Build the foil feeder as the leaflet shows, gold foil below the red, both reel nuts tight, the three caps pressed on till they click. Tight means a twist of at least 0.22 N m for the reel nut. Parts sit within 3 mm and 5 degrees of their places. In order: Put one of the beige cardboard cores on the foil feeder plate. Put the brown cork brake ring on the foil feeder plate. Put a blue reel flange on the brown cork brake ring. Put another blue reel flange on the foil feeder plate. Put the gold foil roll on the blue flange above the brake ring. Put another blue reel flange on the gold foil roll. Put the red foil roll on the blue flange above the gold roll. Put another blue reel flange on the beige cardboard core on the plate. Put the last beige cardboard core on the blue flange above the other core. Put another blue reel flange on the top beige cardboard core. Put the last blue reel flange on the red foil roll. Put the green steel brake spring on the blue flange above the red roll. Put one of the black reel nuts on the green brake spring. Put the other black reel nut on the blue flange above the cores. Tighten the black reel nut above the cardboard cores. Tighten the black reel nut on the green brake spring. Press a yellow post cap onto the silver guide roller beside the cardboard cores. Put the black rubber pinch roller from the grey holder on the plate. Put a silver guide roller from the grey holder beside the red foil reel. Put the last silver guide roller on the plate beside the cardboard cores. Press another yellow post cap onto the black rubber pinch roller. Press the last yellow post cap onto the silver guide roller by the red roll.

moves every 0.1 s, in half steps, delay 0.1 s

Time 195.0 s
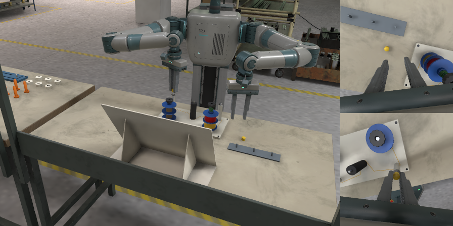C529 R509667609500600500430500571017e430614639 L582675551500600501400500504042e657609591

L538568474e516532507
L521544485e504522502
L509522495
hold
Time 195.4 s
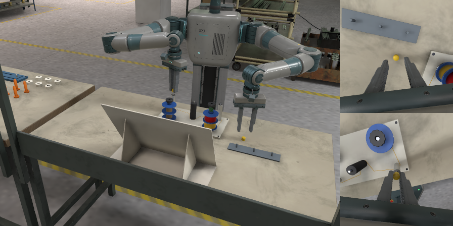C529 R509667609500600500430500571017e430614639 L589686546500600500400500504042e661615592

L501500502
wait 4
R498498504
hold
hold
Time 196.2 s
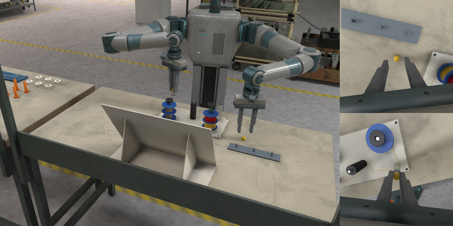C529 R508667609500600500430500571017e430614639 L589687546500600500400500504042e661615592

hold
hold
R501500502 L499502503
R501502502 L499508503499502503500
R501506502 L499524503
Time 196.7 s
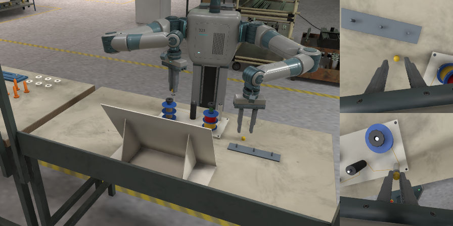C529 R508667609500600500430500571017e430614639 L589687546500600500400500504042e661615592

R501512502 L499538503
R501516502 L499546503500500500500
R501518502 L499542503
R501516502 L499530503
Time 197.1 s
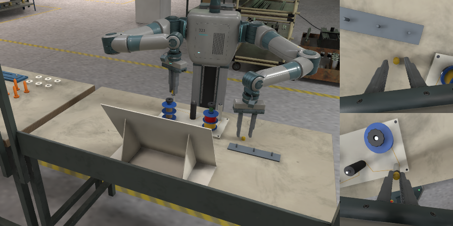C529 R508670609500600501430500571017e430615639 L589693546500600500400500505042e661618592

R499516503 L501516502500498500468
R499514503 L500506500500492500500
R499512503 L501500502500488500500
R499514503 L499500503500490500500
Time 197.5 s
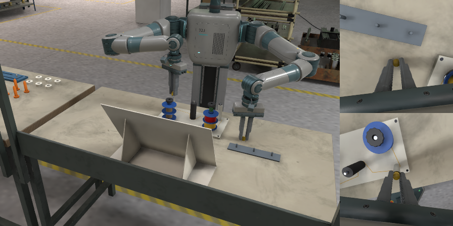C529 R508672609500600500430500571017e430617639 L589697546500600500400500502017e661621592

hold
hold
L500498500
R498506501 L500492500
R498500501 L500482500
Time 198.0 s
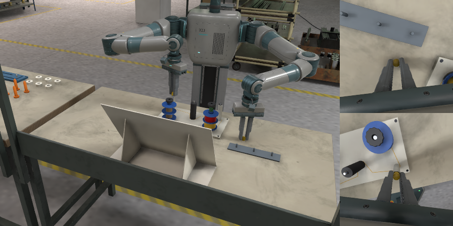C529 R508672609500600500430500571017e430617639 L589697546500600500400500499017e660621592

L498458501
R499500503498502501517 L499436503
R499498503498508501500 L499420503
R501498502500512500500 L502418503
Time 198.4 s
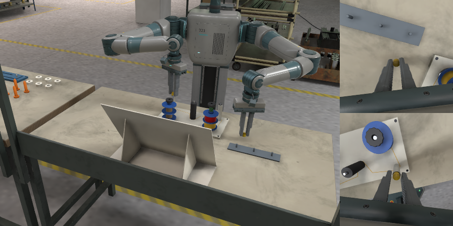C529 R508672609500600500431500572034e430617639 L589689546500600500400500499017e661618592

R501496502500510500500 L499434503
R501494502 L499456503
R499488503 L499478503
R498476501
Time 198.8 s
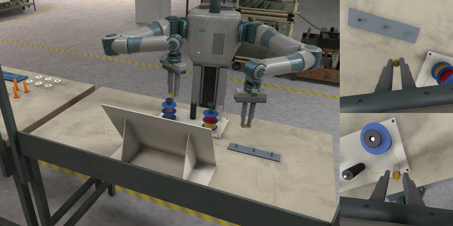C529 R508672609500600500434500575034e430617639 L589679546500600500400500499017e661612592

R486458497
R469442488
R440448475
R411466465
